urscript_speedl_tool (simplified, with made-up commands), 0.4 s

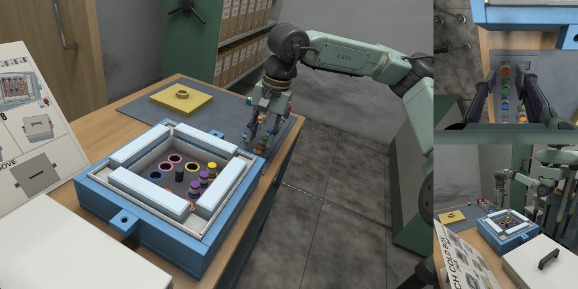R 168 376 571, 0 100 0, -88 0 47, 38. Base. Camera 1260, 8 58 81, 99 -13 0

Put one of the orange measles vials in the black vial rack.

speedl(in_tool([0.000, -0.001, 0.005, 0.00, 0.00, 0.00]), a=5)
rq_move(174)
set_base([0.000, 0.000, 0.000])
